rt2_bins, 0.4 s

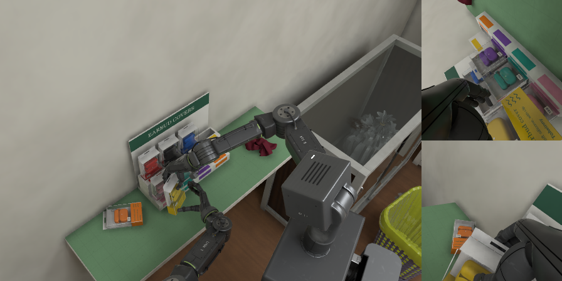R 561 -137 1058, 0 30 -96, 99 13 4, 26, tips 14 17 105, 18 56 105, 3 55 106, -10 56 102, -23 59 92. L 515 -146 995, 97 17 -17, -17 98 1, 81, tips 12 16 101, 18 -94 102, 3 -92 103, -10 -93 100, -23 -91 83. Base. Camera 93 479 2207, 30 -57 -76, -87 -49 3

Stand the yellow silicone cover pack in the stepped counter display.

0 125 87 147 130 113 94 221 128 128 128 128 127 128 128 128 128 128 128 128 128 128 128 101 131 132 108 157 121 0 128 128 128 128 128 128 128 126 126 128 126 126 127 125 125 128 128 128
